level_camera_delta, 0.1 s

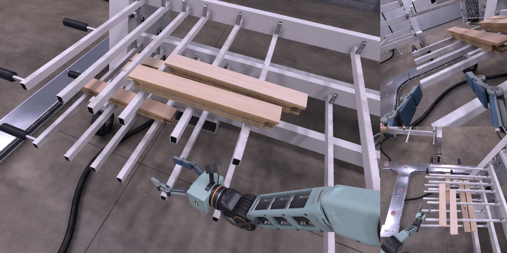R -24 670 399, -75 33 58, 62 2 79, 90. Camera 744, 5 75 66, 100 -7 0

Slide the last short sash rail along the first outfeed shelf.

R497524546507502508500
